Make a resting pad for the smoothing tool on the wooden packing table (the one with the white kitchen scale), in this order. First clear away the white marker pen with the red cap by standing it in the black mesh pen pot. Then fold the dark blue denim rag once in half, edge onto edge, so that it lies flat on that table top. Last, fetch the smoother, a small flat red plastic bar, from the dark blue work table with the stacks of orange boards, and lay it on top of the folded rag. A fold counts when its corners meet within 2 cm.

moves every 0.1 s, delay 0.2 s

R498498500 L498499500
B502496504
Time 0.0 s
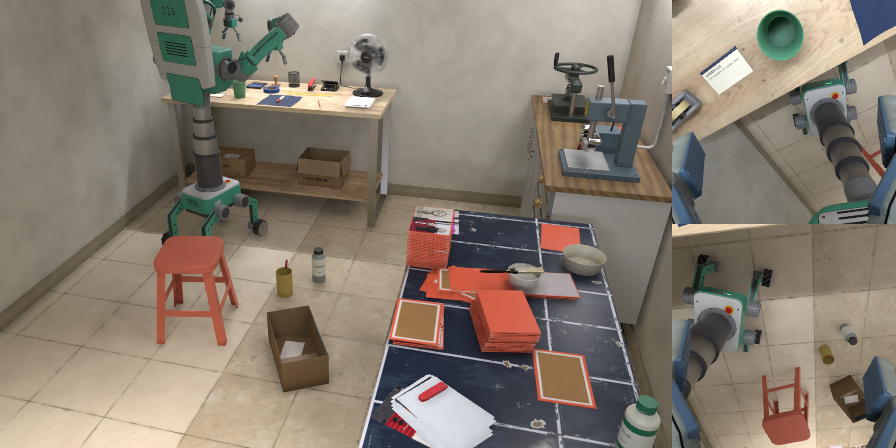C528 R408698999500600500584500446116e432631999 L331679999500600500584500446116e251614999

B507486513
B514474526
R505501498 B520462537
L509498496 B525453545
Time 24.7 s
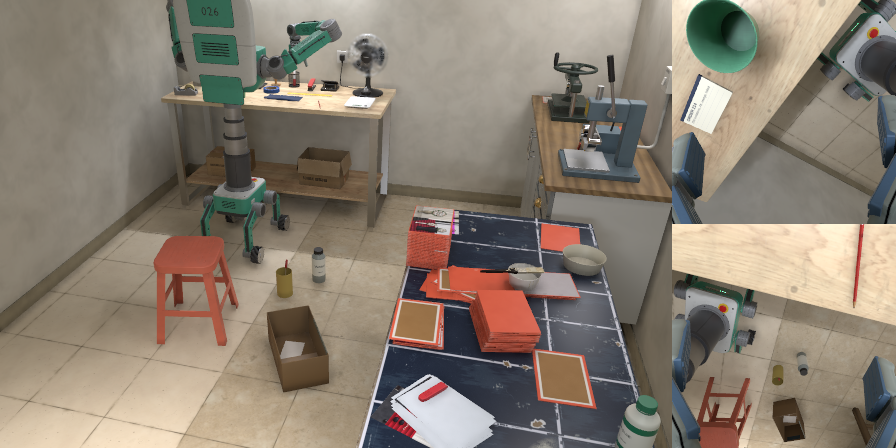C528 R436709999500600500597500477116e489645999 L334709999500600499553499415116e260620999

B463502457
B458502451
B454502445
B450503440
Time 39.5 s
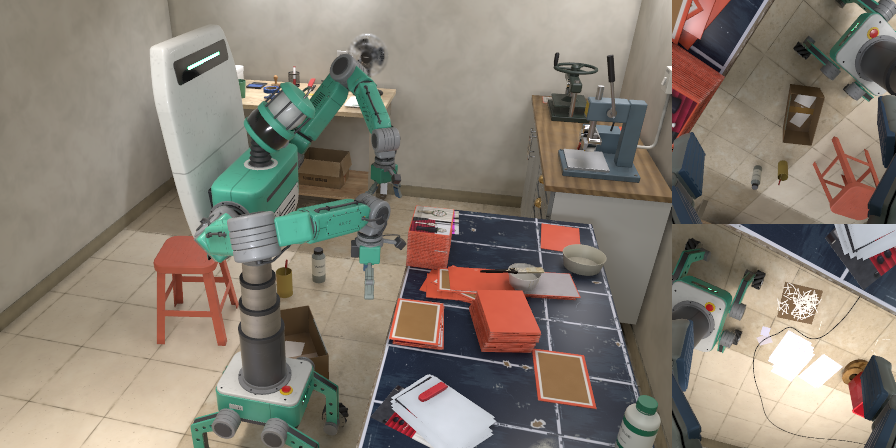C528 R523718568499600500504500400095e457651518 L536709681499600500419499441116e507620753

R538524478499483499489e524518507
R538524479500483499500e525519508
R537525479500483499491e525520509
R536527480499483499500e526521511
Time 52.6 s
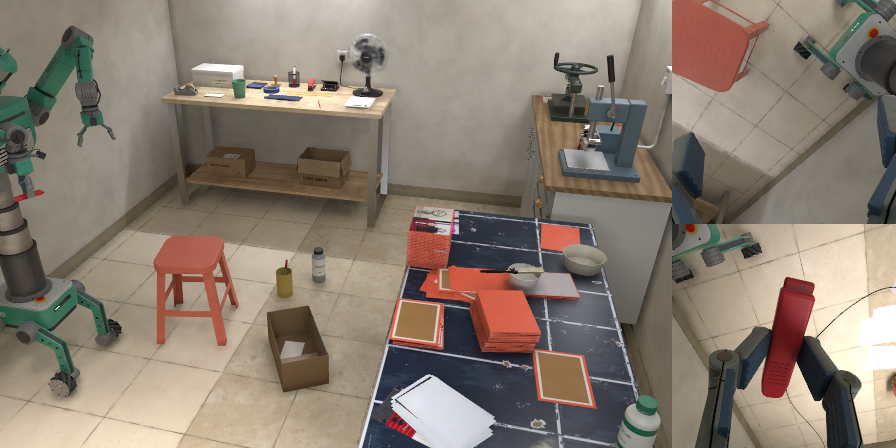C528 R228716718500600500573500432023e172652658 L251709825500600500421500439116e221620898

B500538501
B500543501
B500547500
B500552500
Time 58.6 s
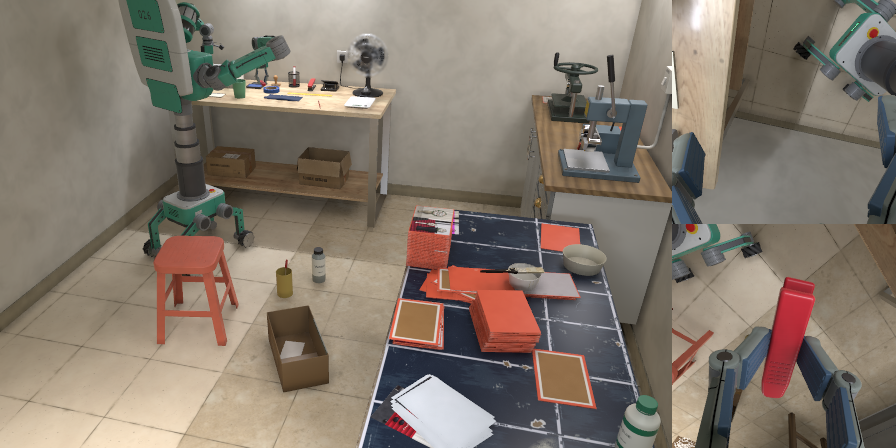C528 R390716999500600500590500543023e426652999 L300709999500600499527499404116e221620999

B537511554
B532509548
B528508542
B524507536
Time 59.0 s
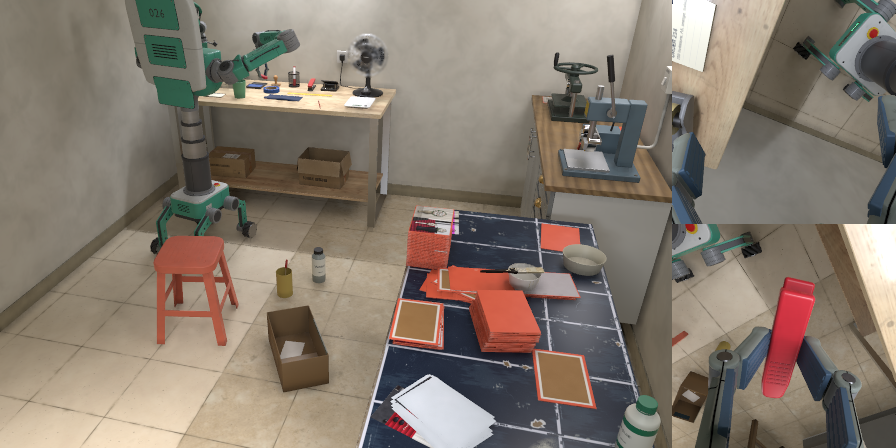C528 R385716999500600500582500558023e434652999 L286709999500600499543499410116e210620999

B520505529
B515504522
B510503515
B504501507
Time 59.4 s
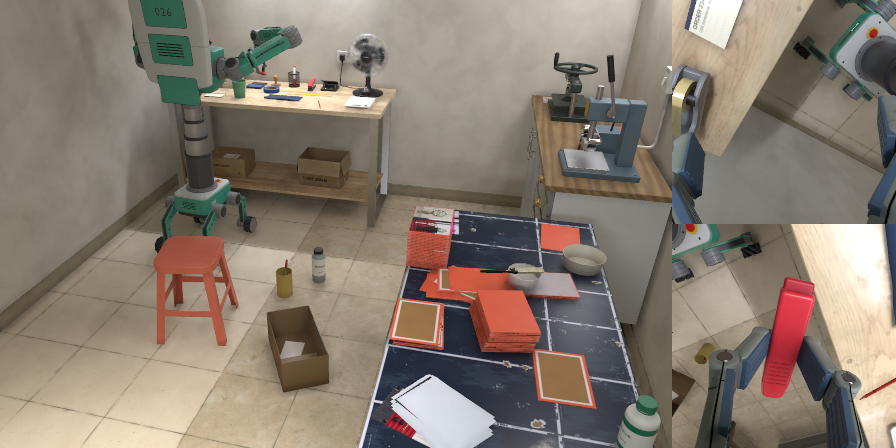C528 R380716999500600500576500565023e435652999 L278709999500600499551499414116e203620999

hold
hold
hold
hold
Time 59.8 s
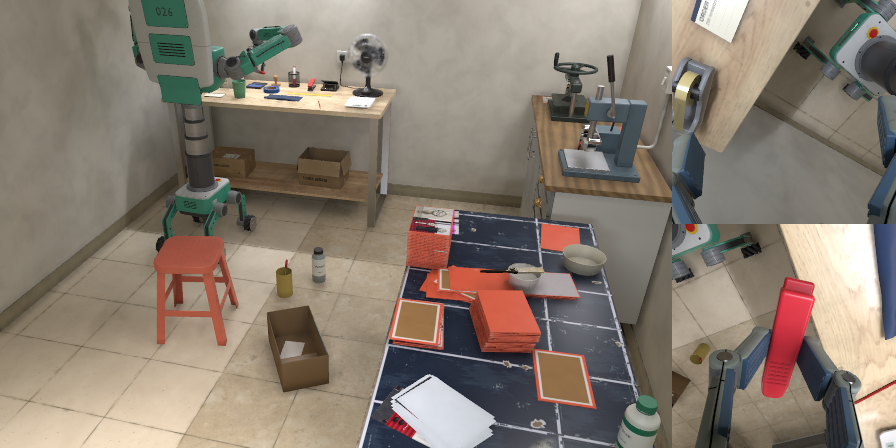C528 R380715999500600500575500566023e435652999 L276709999500600499552499415116e202620999

hold
hold
R499499500
R504504508500497500500
R510510519500493500500
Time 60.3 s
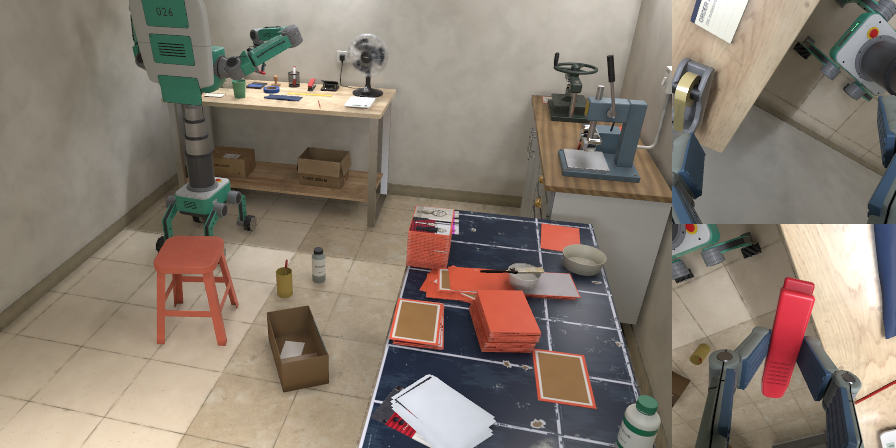C528 R380716999500600500575500566023e435652999 L277709999500600499552499415116e202620999

R516517529500490500500
R520522536501488500500
R521524539501486500500e496517525
R522524541501486499500e495519527
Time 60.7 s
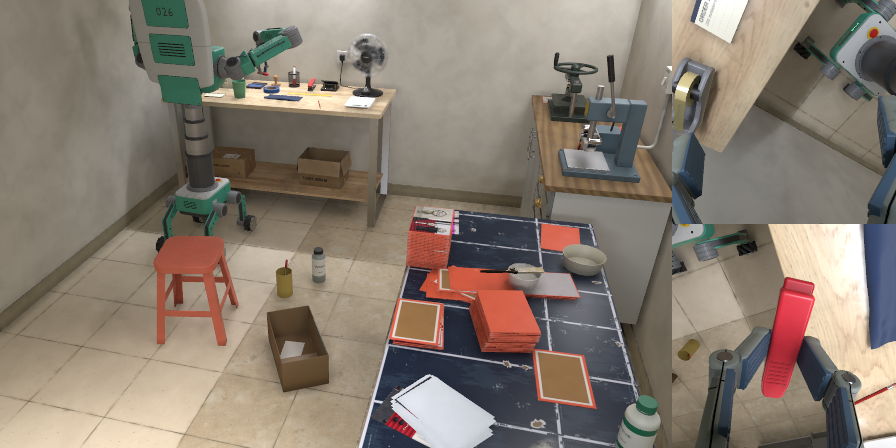C528 R386722999500600499567501574023e434656999 L277709999500600499552499415116e202620999

R523525541501486499500
R523525541501486500500
R522524541501486500500
R522525540501486499500e488523530
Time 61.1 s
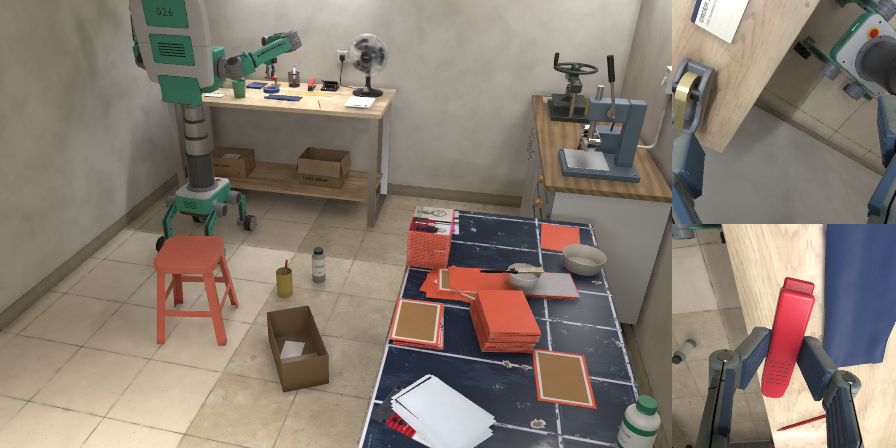C528 R396733999500600499550501587023e432663999 L277709999500600499552499415116e202620999

R521529538501486499500
R519534534501488500500
R512539523502492500500
R506541512502496499500
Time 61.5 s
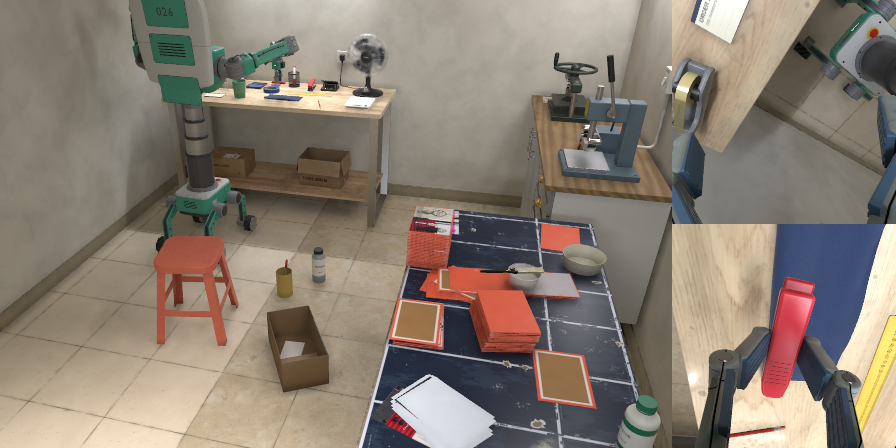C528 R406746999499600499531501595023e426673999 L277709999500600499552499415116e202620999

R502534504501498499500e495523510
R499525500
R499518499
R499512499501500500515
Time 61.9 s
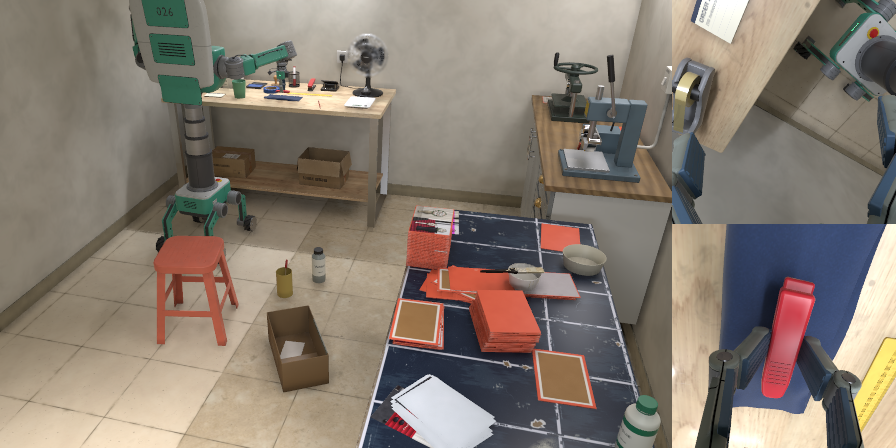C528 R409763999500600499525501597023e424682999 L277709999500600499552499415116e202620999

R499507499
R499503499
hold
hold
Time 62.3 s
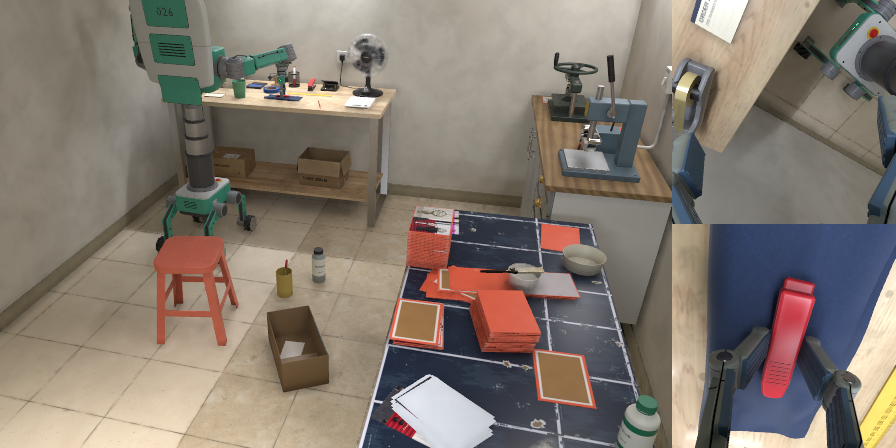C528 R409768999500600500525500597026e424684999 L277709999500600499552499415116e202620999

hold
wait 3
R499486499
R499472498500500500503
R498458497
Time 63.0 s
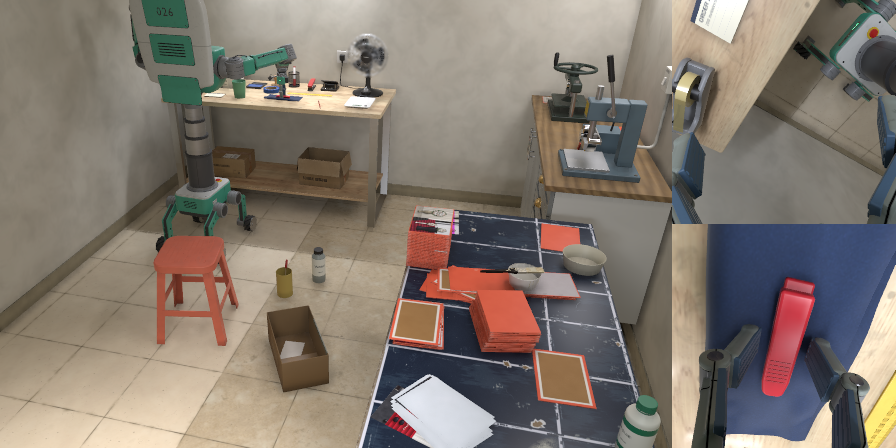C528 R409768999500600500525500597038e424683999 L277709999500600499552499415116e202620999

R497451494500500500514e503480493
R495447488e506479488
R494448482499500500515e506477486
R493451480e506477483
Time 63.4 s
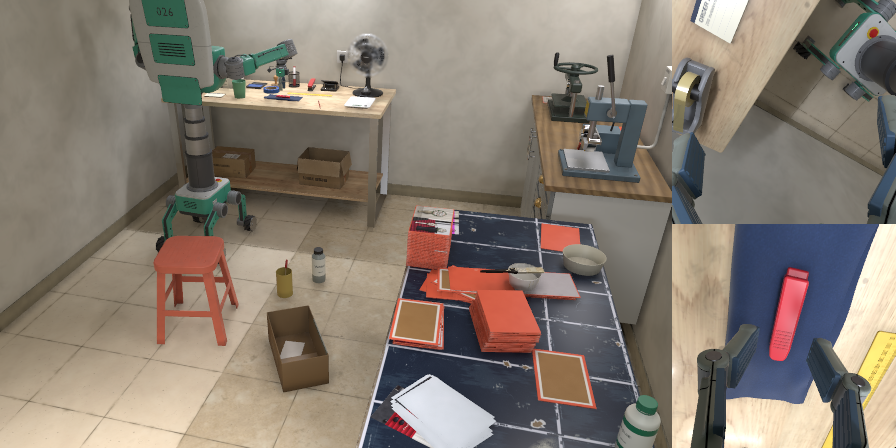C528 R408750999500600501525499597052e427673999 L277709999500600499552499415116e202620999

R493455480500500500506e505480485
R494465483e503485489
R495476488e501491494
R497488494499500500500
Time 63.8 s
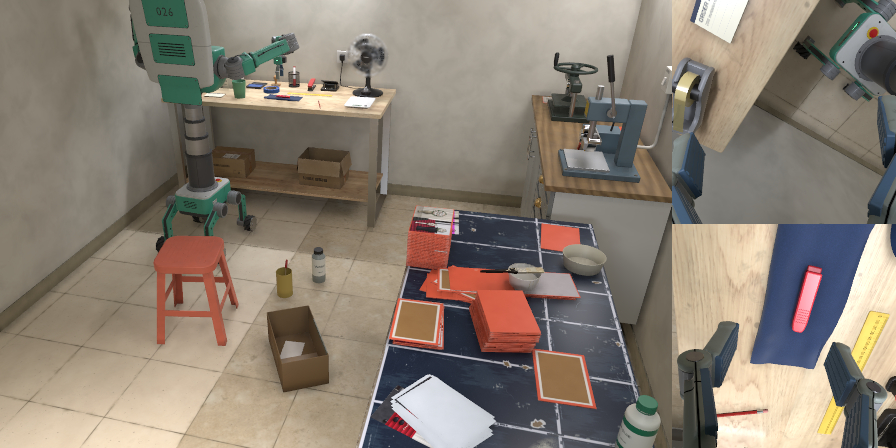C528 R405730999500600501525499597070e430663999 L277709999500600499552499415116e202620999

R498495498
hold
hold
hold
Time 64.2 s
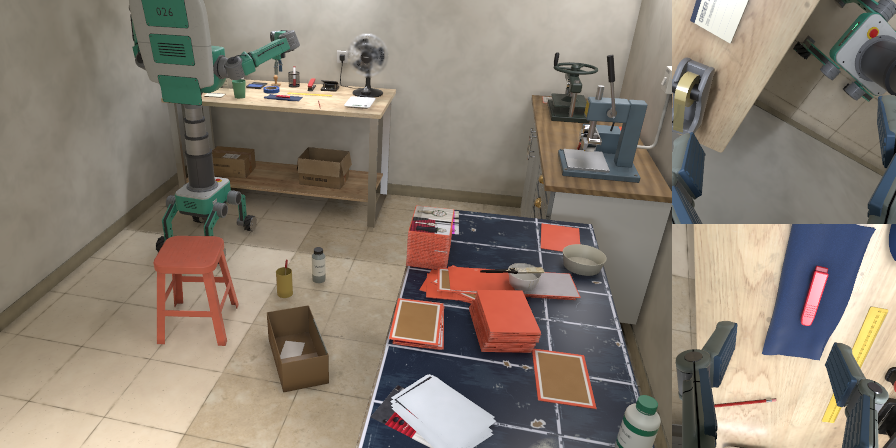C528 R405726999500600500525500597070e430662999 L277709999500600499552499415116e202620999

hold
hold
hold
hold
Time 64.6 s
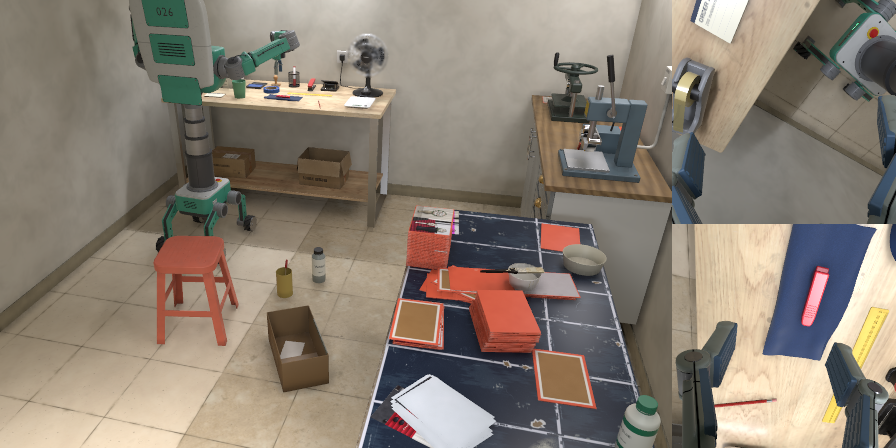C528 R405726999500600500525500597070e430662999 L277709999500600499552499415116e202620999

hold
hold
hold
hold
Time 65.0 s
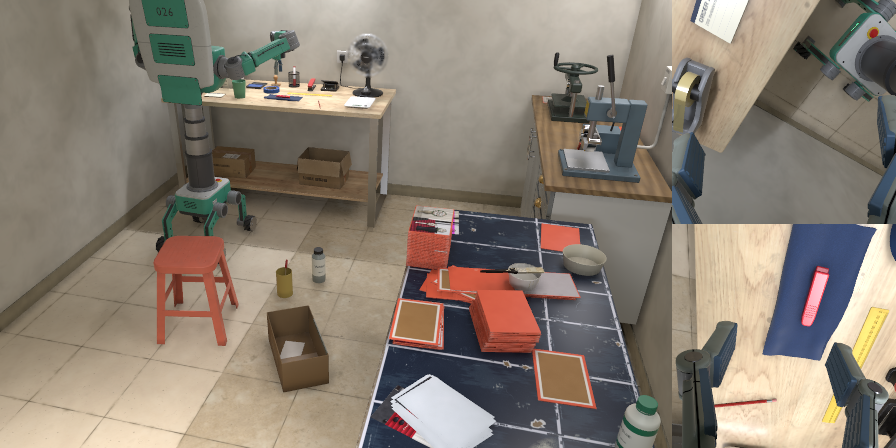C528 R405726999500600500525500597070e430662999 L277709999500600499552499415116e202620999

done
